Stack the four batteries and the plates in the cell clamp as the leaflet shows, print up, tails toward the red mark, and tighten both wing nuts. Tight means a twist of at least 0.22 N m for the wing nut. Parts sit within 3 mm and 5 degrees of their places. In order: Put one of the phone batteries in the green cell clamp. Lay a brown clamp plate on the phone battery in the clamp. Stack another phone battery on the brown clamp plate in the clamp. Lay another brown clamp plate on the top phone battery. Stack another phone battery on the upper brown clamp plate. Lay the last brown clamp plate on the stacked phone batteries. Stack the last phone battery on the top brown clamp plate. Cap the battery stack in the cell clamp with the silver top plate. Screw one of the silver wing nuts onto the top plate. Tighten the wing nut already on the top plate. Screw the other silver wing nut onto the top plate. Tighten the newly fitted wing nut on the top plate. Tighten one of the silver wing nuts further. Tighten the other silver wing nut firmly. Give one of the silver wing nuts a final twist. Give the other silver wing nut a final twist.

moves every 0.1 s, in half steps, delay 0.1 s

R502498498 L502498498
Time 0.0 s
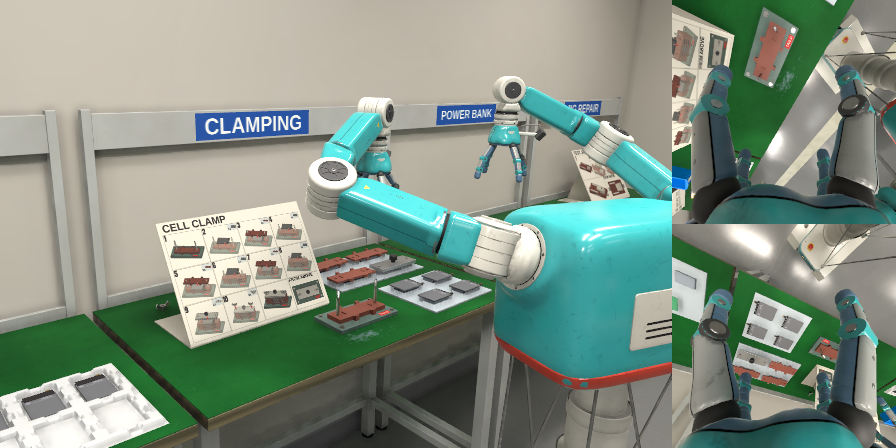C514 R609559620500600500406500465126t500427623i572500623m500572623r428500623e673538613 L522572581500600500594500535126t500573623i573500623m500427623r427500623e497551521

R502494498 L500494498
R500484498e500488498 L500484498e500488500
R500474496e500476498 L502474498e502476498
R502464496e502468498 L502464496e502468498
R502458498e500462496 L502458496e502462498
R500450498e499456494 L500450498e504456500
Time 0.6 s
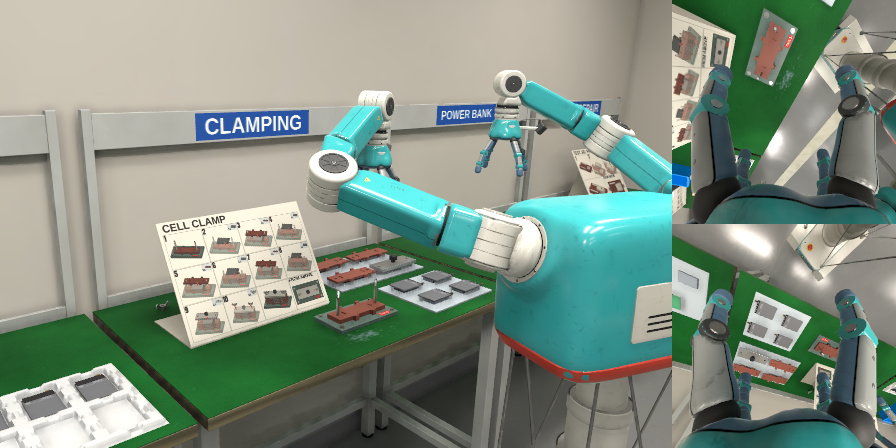C514 R609554620500600500406500465126t500427623i572500623m500572623r428500623e673533612 L522567581500600500594500535126t500573623i573500623m500427623r427500623e497547521

R500442498e497452492 L500442500e504454502
R502444498e497452492 L502444498e504454502
R502456498e500460496 L502456498e502460498
R502458498e500462498 L502460498e502462500
R500460498e500462498 L500460500e500462500
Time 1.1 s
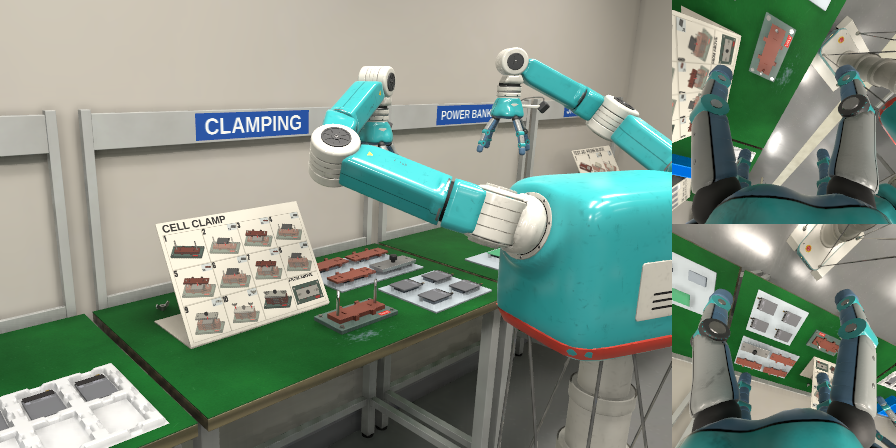C514 R609541620500600500406500465126t500427623i572500623m500572623r428500623e672521611 L522554580500600500594500535126t500573623i573500623m500427623r427500623e498535521

R500458498e500460498 L500456498e502460500
R502458498e500460498 L502458498e500460498
R502456498e500460498 L502456498e500460498
R500458498e500460500 L502458498e500460498
R500454498e500458498 L500454498e500458500
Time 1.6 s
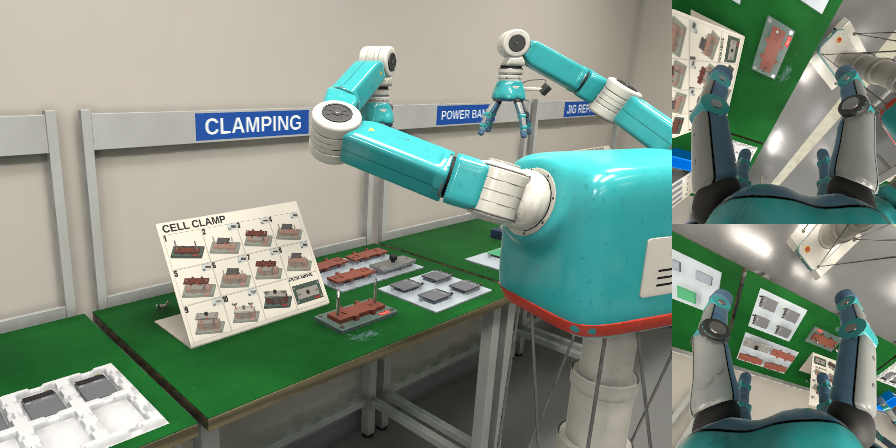C514 R609530620500600500406500465126t500427623i572500623m500572623r428500623e672510610 L522543581500600500594500535126t500573623i573500623m500427623r427500623e498524521

R502452498e500458498 L500452498e502458500
R502458498e502460500 L502458498e500460500
R500456498e500458500 L502456498e500458500
R500452500e500456498 L500452498e502456500
R502452498e500458498 L500452498e502456500
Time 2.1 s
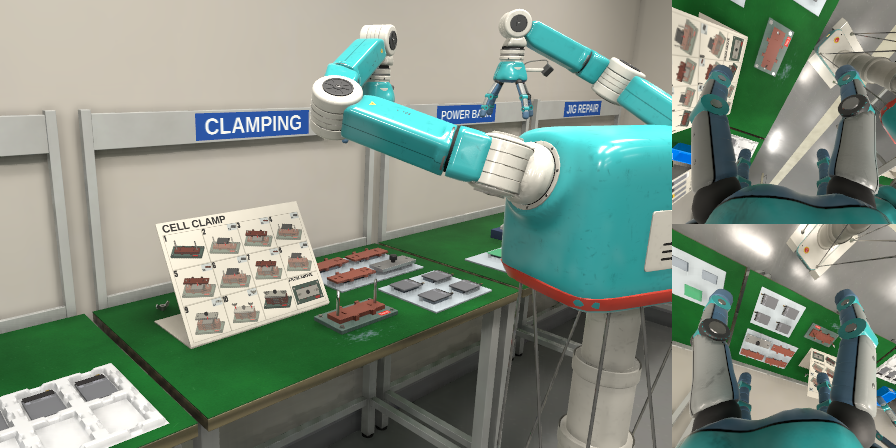C514 R609519620500600500406500465126t500427623i572500623m500572623r428500623e672498610 L522532581500600500594500535126t500573623i573500623m500427623r427500623e498512521

R502458498e500462500 L502458498e500460500
R502458498e500460500 L502458498e500460500
R500460498e500460500 L502458498e500462500
R500464498e502464502 L500462498e498462498
R502474498e505472506 L500474498e498470496
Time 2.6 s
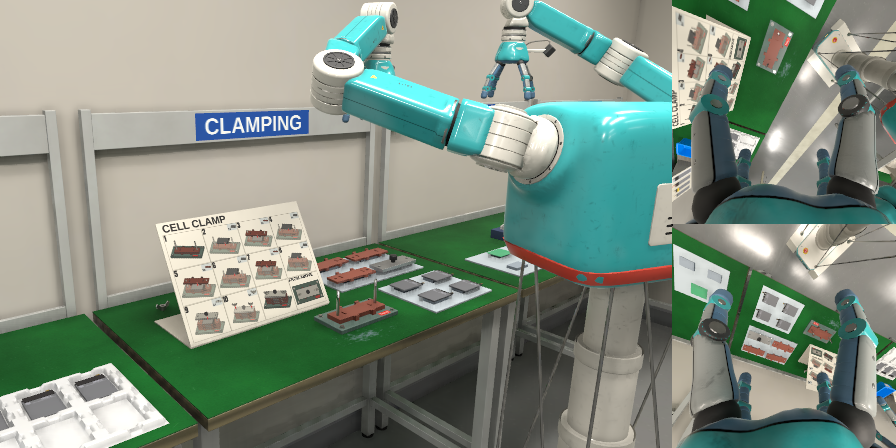C514 R608508620500600500406500465126t500427623i572500623m500572623r428500623e672487609 L522521581500600500594500535126t500573623i573500623m500427623r427500623e498501521

R502482498 L502484498
L502492498
hold
R500494498
hold
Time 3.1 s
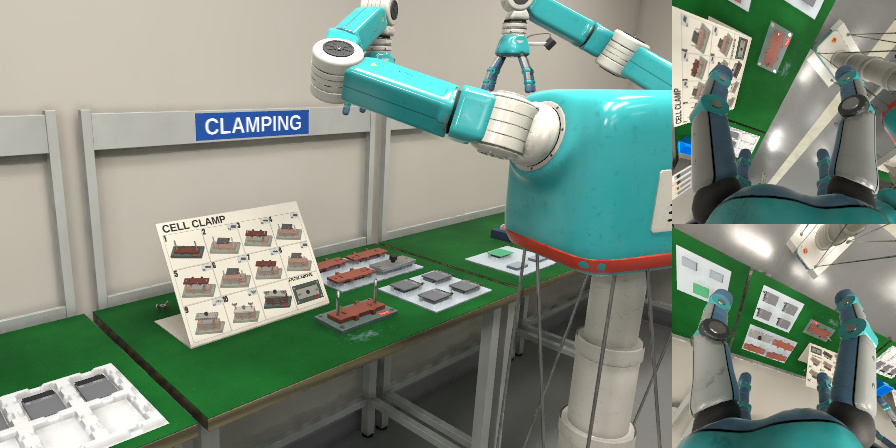C514 R608504620500600500406500465126t500427623i572500623m500572623r428500623e673483610 L522518581500600500594500535126t500573623i573500623m500427623r427500623e498497521

hold
B501500502
B502500507
B504500516
B508501525
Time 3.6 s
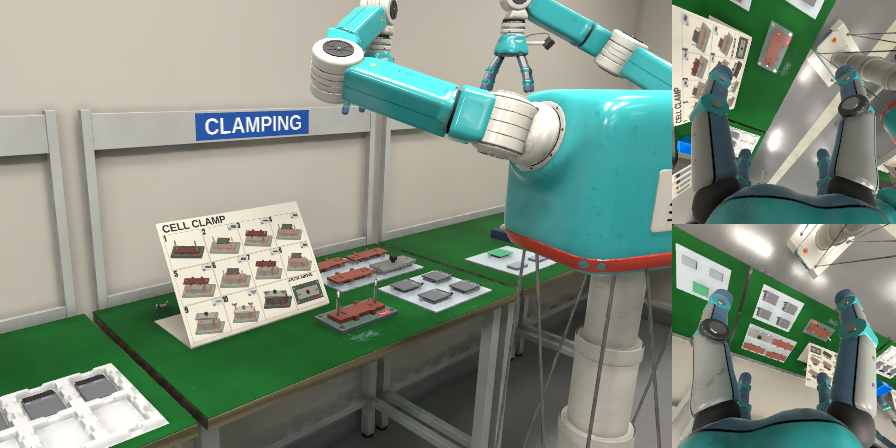C514 R607504621500600500407500464126t500427623i572500623m500572623r428500623e672483610 L521517580500600500593500536126t500573623i573500623m500427623r427500623e498497520

B511501534
R498498498 L498498498 B513503539
B515504545
R498498500 L498498498 B517506549
B520508550
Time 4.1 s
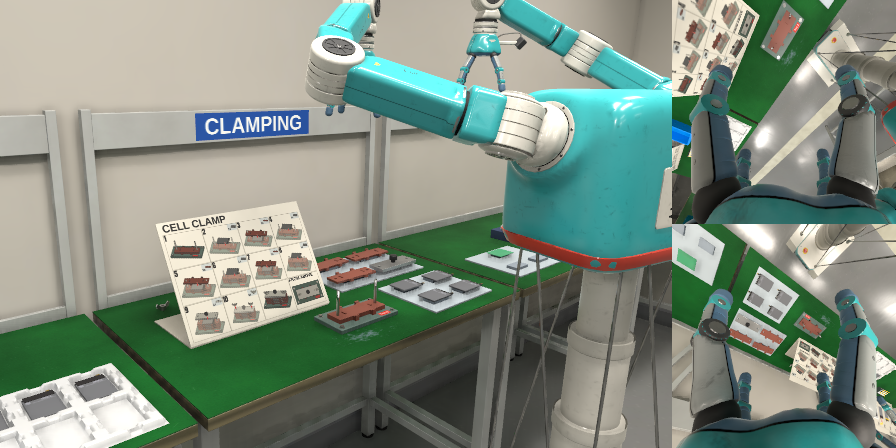C514 R588504621500600500414500449126t500427623i572500623m500572623r428500623e655483621 L510517566500600500586500551126t500573623i573500623m500427623r427500623e497497506

B522510548
B522512549
B523514554
B524516555
R500496496 B525519556
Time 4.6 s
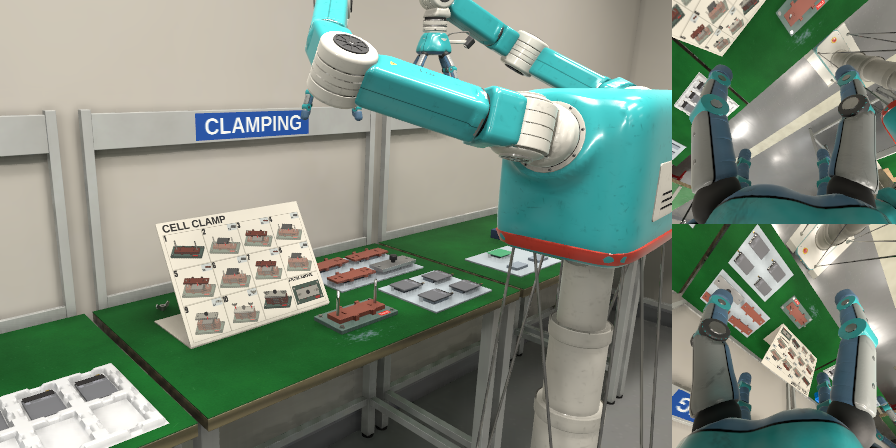C514 R556504616500600500432500427126t500427623i572500623m500572623r428500623e621483634 L495517542500600500568500573126t500573623i573500623m500427623r427500623e500497480

B525521557
B526524558
L502496498 B527526557
B527529555
B528531553
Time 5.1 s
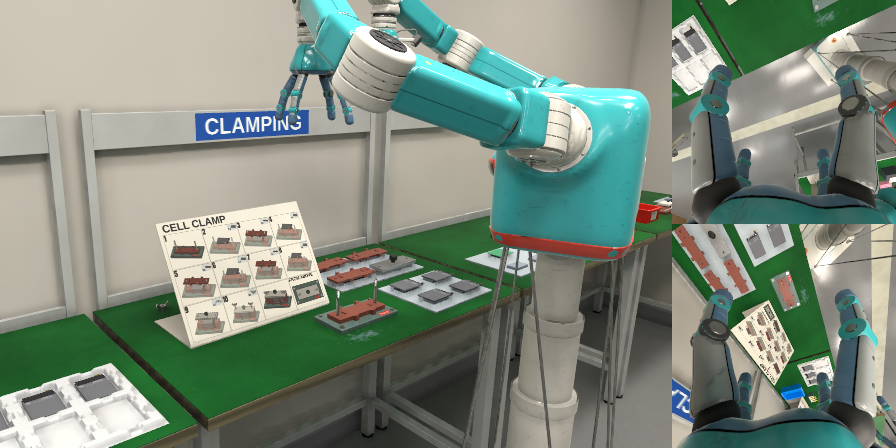C514 R523504601500600500456500410126t500427623i572500623m500572623r428500623e580483638 L487517513500600500544500590126t500573623i573500623m500427623r427500623e510497455

B528533549
B527535545
B526537541
B524538535
L500496500 B521540528
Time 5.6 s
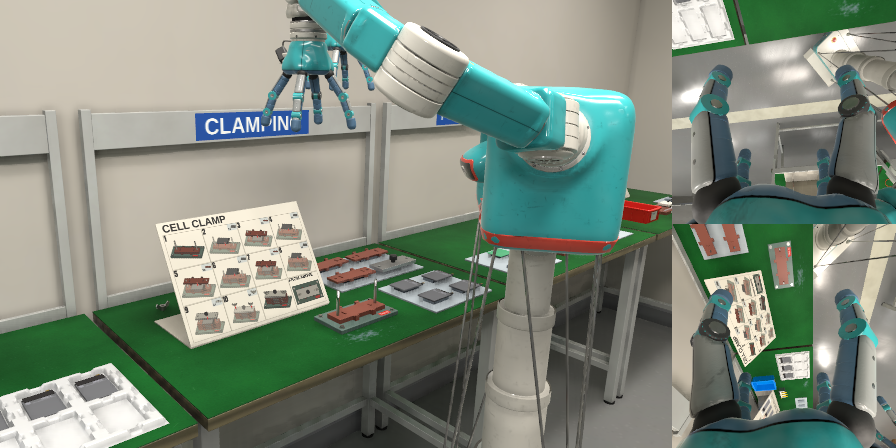C514 R499504582500600500480500402126t500427623i572500623m500572623r428500623e544483632 L486517488500600500519500598126t500573623i573500623m500427623r427500623e524497437

B518542520
B515543512
B512544505
B509546497
B505547489
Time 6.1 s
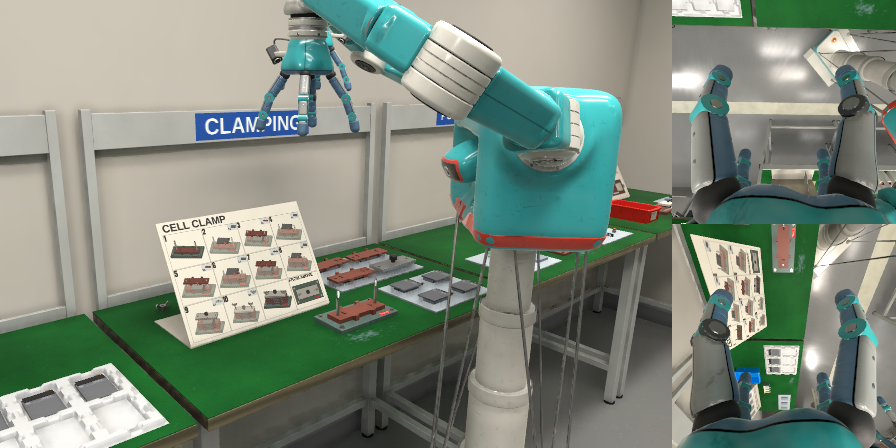C514 R486504570500600500494500400126t500427623i572500623m500572623r428500623e523483625 L487517475500600500506500600126t500573623i573500623m500427623r427500623e532497429

R506496501 L504496502
hold
hold
L504498496
hold
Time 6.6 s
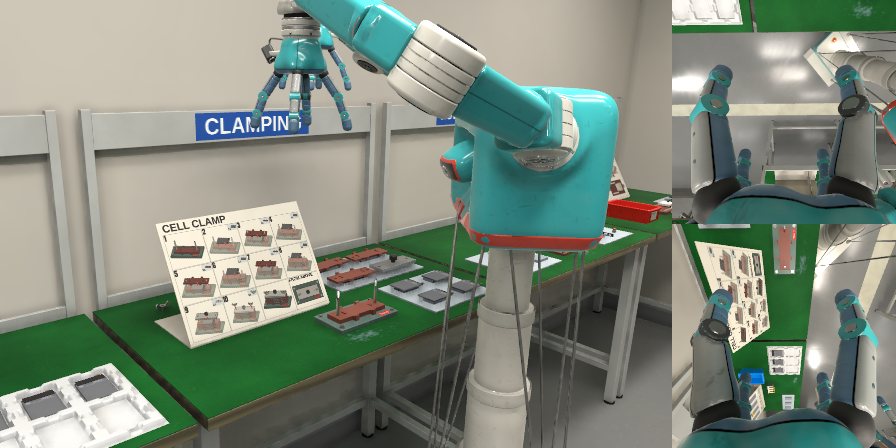C514 R487504574500600500490500400126t500427623i572500623m500572623r428500623e524483627 L484517479500600500509500600126t500573623i573500623m500427623r427500623e528497431

hold
hold
hold
hold
hold
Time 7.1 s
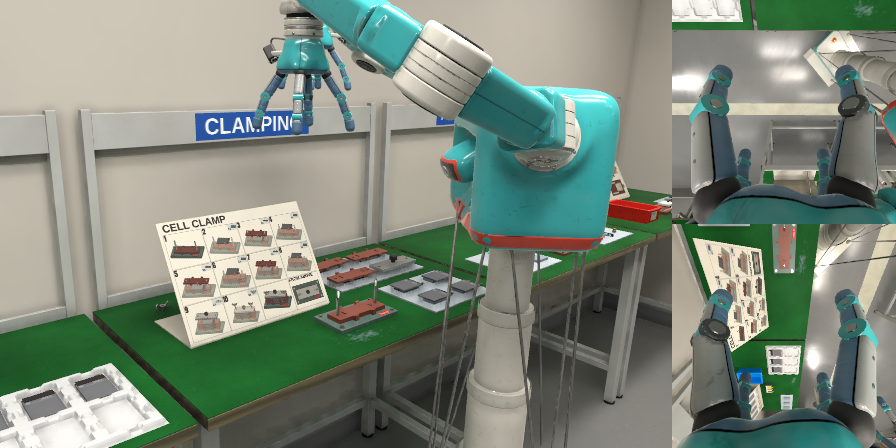C514 R487504572500600500492500400126t500427623i572500623m500572623r428500623e523483626 L485517477500600500508500600126t500573623i573500623m500427623r427500623e529497430

Ri501500499r499500499 B500500500
Ri507500497r493500497
Ri512500494r488500494
Ri519500489r481500489
hold
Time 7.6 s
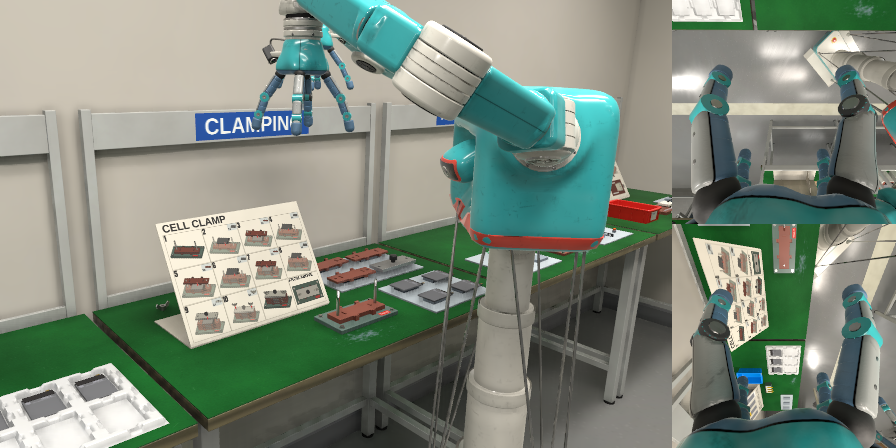C514 R487504572500600500492500400126t500427623i581500619m500572623r419500619e523483626 L485518477500600500508500600126t500573623i573500623m500427623r427500623e529497430

Ri511500492r489500492
Ri506500495r494500495
hold
Ri502500498r498500498
R506504503500498500500t500503501m500496501
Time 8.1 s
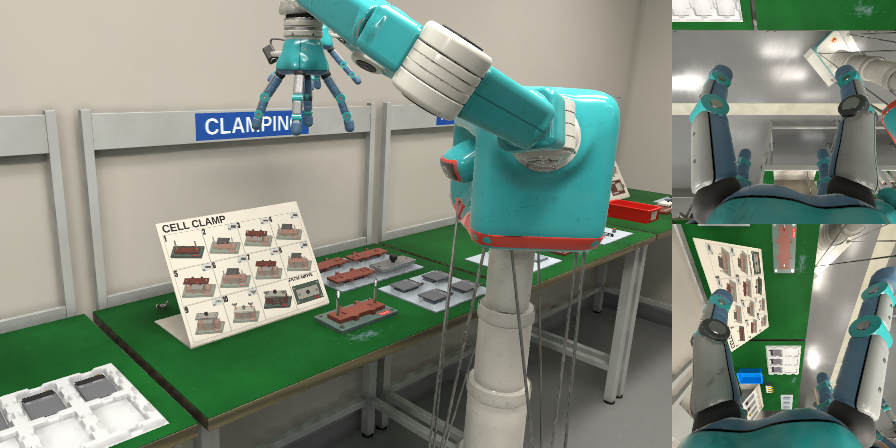C514 R487504573500600500492500400126t500427623i595500609m500572623r405500609e523483626 L485517477500600500508500600126t500573623i573500623m500427623r427500623e529497430

R515522510500494500500t500512504i499500501m500482505r501500501e501504530
R522544520500488500500t500504500i501500499m500497500r499500499e506502554
R531566529500484500500t500511502i501500499m500483503r499500499e511502569
R538580534500482500500t500496498i502500498m500506497r498500498e512510573
R540584534500480500500t500502500m500497500
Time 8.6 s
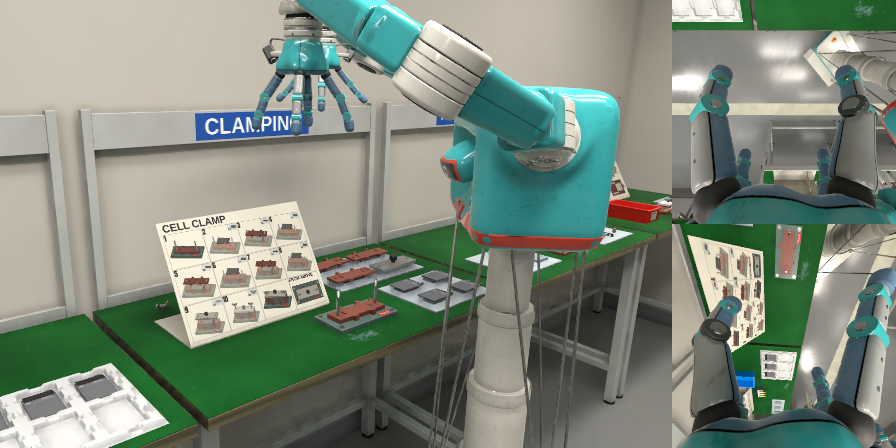C514 R492517578500600500502500400108t500438626i594500611m500559626r406500611e524484636 L485518477500600500508500600126t500573623i573500623m500427623r427500623e529497430

R540582532500480500500t500514501i499500500m500480500r501500500
R540582532500480498500t500502499i502500498m500501498r498500498e506540556
R536578532500480498500t500508499i502500498m500492500r498500498
R534580533500480500500t500495497i504500496m500510497r496500496
R531580531500480500500t500505499i503500497m500492499r497500497
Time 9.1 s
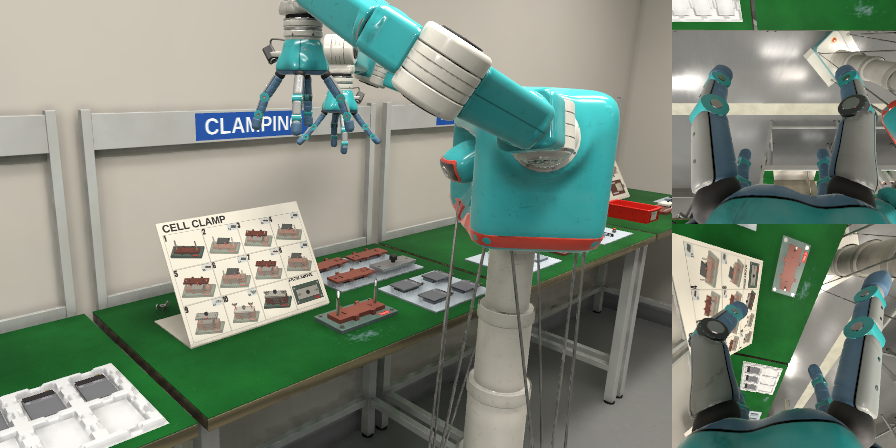C514 R502541587500600500521500402096t500444625i592500612m500553626r408500612e526493653 L485517477500600500508500600126t500573623i573500623m500427623r427500623e529497430

R534580533500480500500t500497499i504500496m500505498r496500496
R534582533500480500500t500505500m500499500
R533582531500480500500t500499500m500504499
R535582530500480500500t500503500m500498500e513540531
R536584532500480500500t500513499i502500498m500482499r498500498
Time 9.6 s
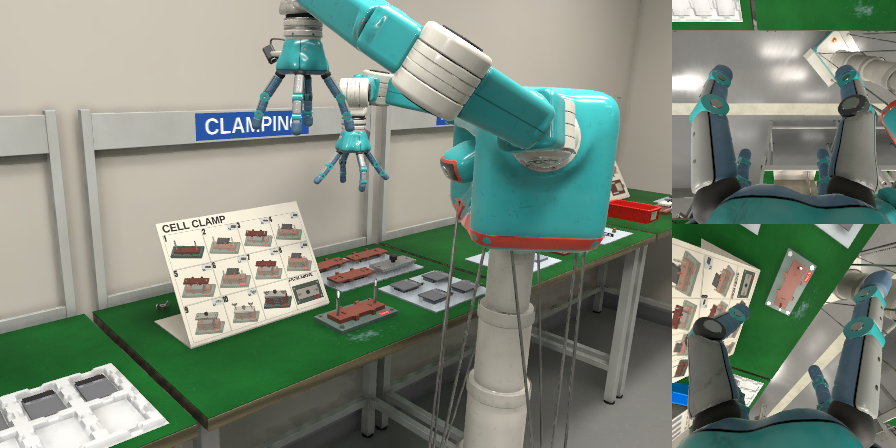C514 R511564595500600500539500408096t500445624i592500612m500555624r408500612e529507664 L485517477500600500508500600126t500573623i573500623m500427623r427500623e529497430

R536582534500480500500t500503499i504500496m500498499r496500496
R534580535500480500500t500505499i504500497m500495499r496500497
R532578535500480500500t500498500i506500495m500504499r494500495
R534578535500480500500i503500497r497500497
R533572531500482500500t500498500i502500498m500499500r498500498
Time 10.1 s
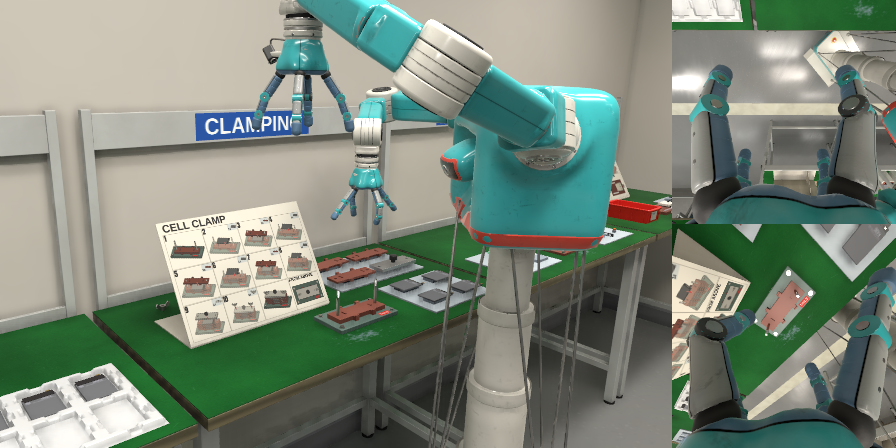C514 R520588605500600500557500417082t500452623i595500609m500547623r405500609e534519673 L485518477500600500508500600126t500573623i573500623m500427623r427500623e529496430

R527556523500486500500t500504500i500500499m500490500r501500500
R518534516500490500500t500502500i501500499m500499500r499500499
R509514507m500501500
hold
hold
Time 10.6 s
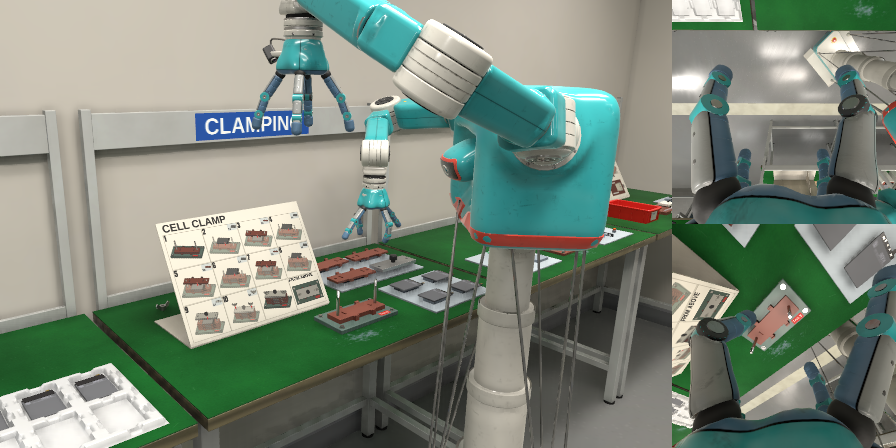C514 R525600609500600500564500423079t500453623i597500608m500545623r404500608e539526678 L485517477500600500508500600126t500573623i573500623m500427623r427500623e529496430

hold
hold
hold
R500492500
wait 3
R518500518500502502500
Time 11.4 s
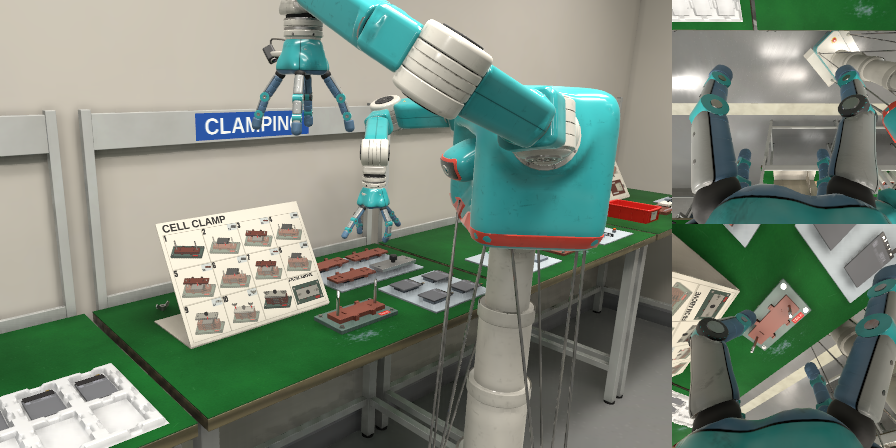C514 R525599609500600500564500423080t500453623i597500608m500546623r403500608e539526678 L485517477500600500508500600126t500573623i573500623m500427623r427500623e529496430

R534508539500506502500
R548518557500510500500
R558526570500510500500
R560534572500512500500
R556540568500512500500
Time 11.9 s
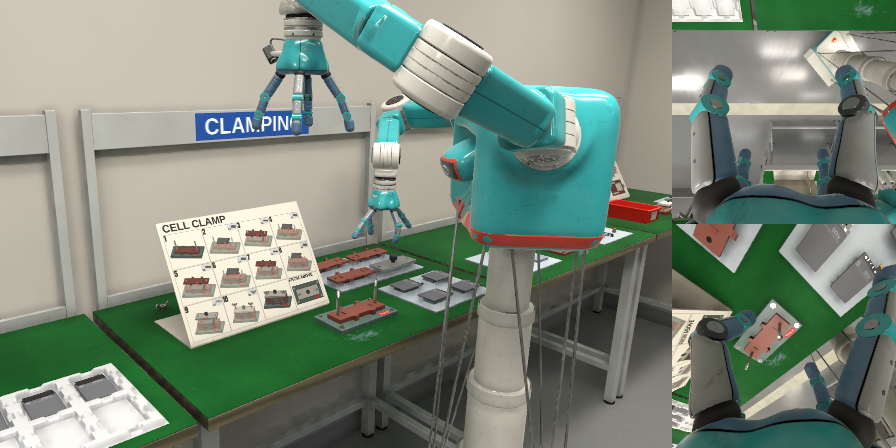C514 R534603621500600500559500420080t500453623i597500608m500546623r403500608e551526687 L485517477500600500508500600126t500573623i573500623m500427623r427500623e529496430

R551546563500512500500
R548552557500512500500t500501500m500499500
R544554550500512500500m500499500
R539556542500512500500m500499500
R534564537500508500500m500501500
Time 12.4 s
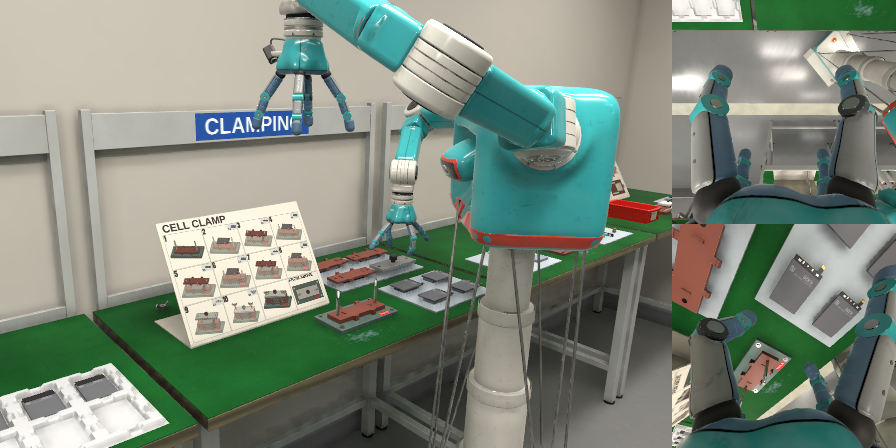C514 R548617638500600500550500413079t500454623i597500608m500546623r403500608e569527696 L485517477500600500508500600126t500573623i573500623m500427623r427500623e529496430

R529566529500506500500m500501500e516528502
R520558518
R511544509
R504524504
hold
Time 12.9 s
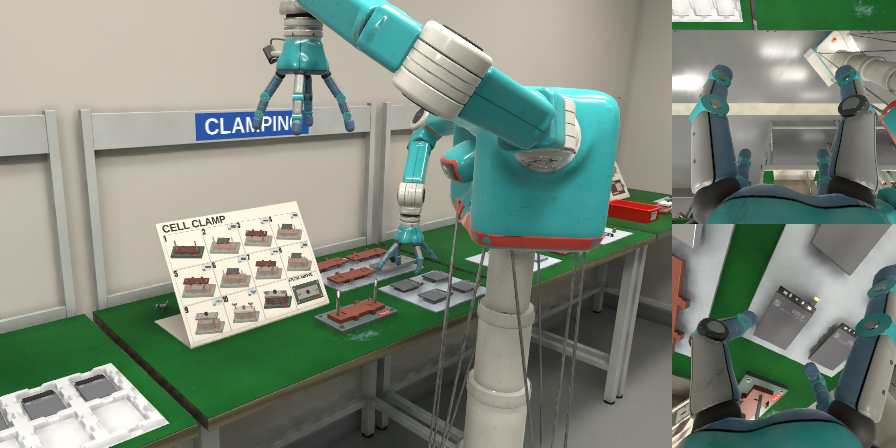C514 R554634645500600500545500411079t500454623i597500608m500546623r403500608e573534697 L485517477500600500508500600126t500573623i573500623m500427623r427500623e529497430

hold
hold
hold
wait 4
R502504502
R502514502
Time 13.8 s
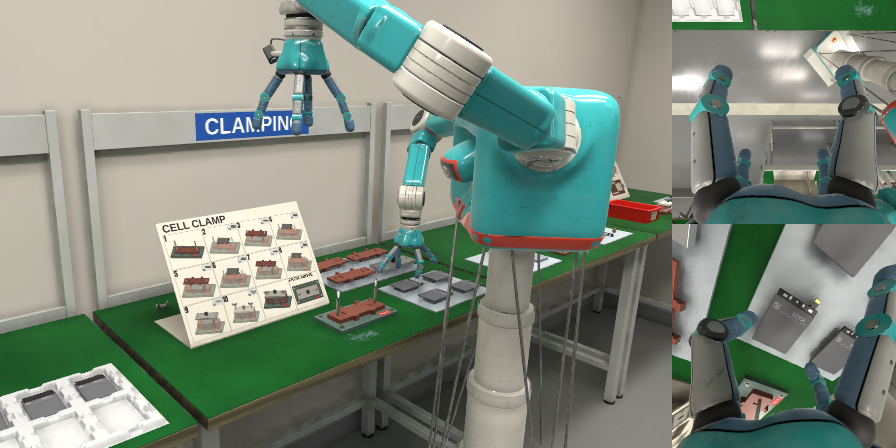C514 R554635645500600500545500411079t500454623i597500608m500546623r403500608e573535697 L485517477500600500508500600126t500573623i573500623m500427623r427500623e529497430

R500524500500498500500
R500530500
R500532502
R500530502
R500524502500498502500
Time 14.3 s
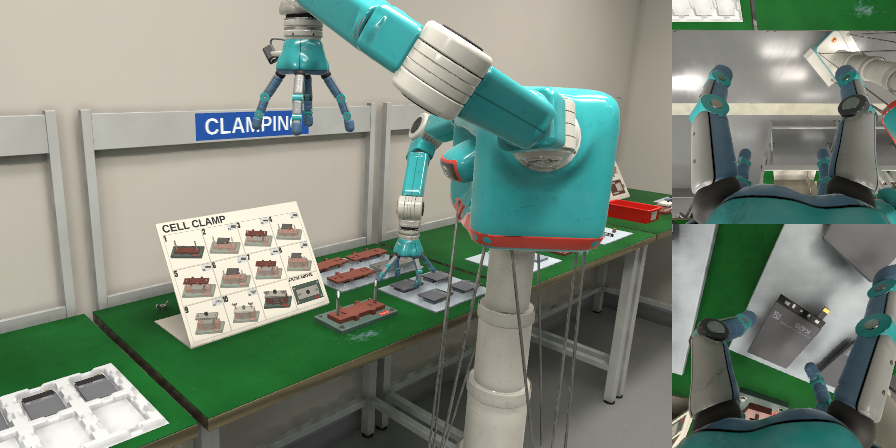C514 R554644645500600500546500411079t500454623i597500608m500546623r403500608e572540695 L485517477500600500508500600126t500573623i573500623m500427623r427500623e529497430

R500516500
R500508500
hold
hold
hold
hold
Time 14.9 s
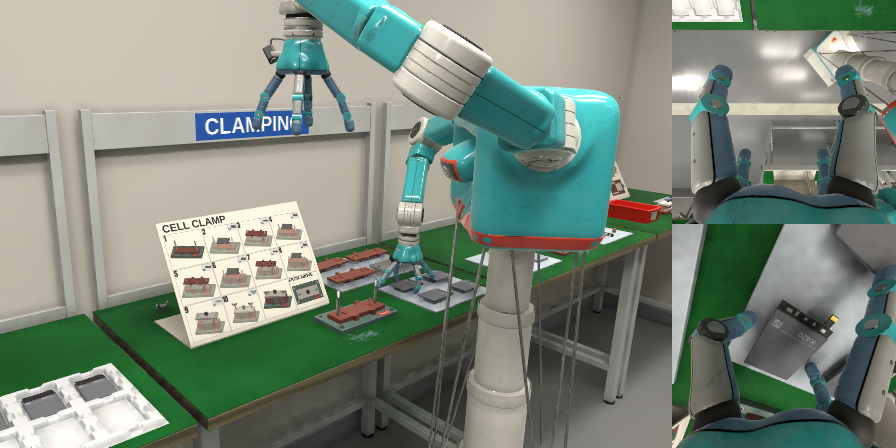C514 R554647645499600500547500412079t500454623i597500608m500546623r403500608e572543694 L485517477500600500508500600126t500573623i573500623m500427623r427500623e529497430

Rt500505500m500495500
hold
Rt500505500m500495500
Rt500505500m500495500
Rt500505500m500495500
Rt500505500m500495500
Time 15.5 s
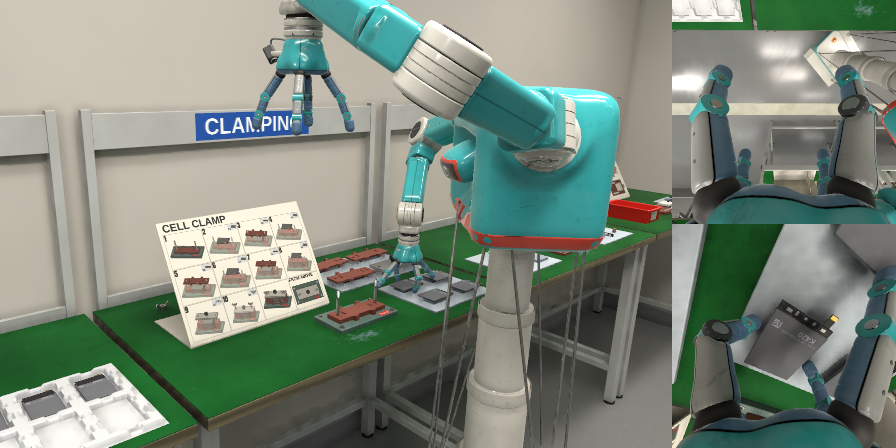C514 R554647645499600500547500412067t500460623i597500608m500541623r403500608e572543694 L485517477500600500508500600126t500573623i573500623m500427623r427500623e529497430

Rt500505500m500495500
Rt500505500m500495500
Rt500502499m500497499
Rt500506498i497500503m500490497r503500503
Rt500511497i495500504m500483496r505500504
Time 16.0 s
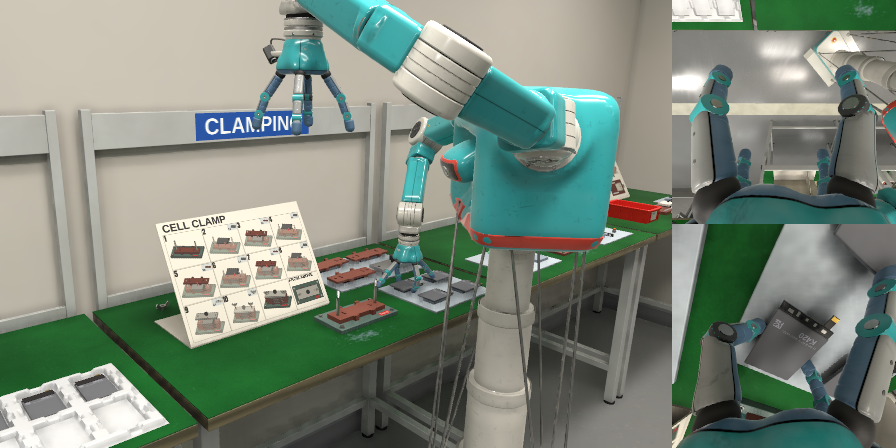C514 R554647645499600500547500412058t500465623i596500608m500537623r403500608e572543694 L485517477500600500508500600126t500573623i573500623m500427623r427500623e529497430

Rt500512497i495500504m500483496r505500504
Rt500511497i495500504m500485496r505500504
Rt500510498i495500504m500487497r505500504
Ri495500504r505500504
Rt500508498i494500504m500487496r506500504
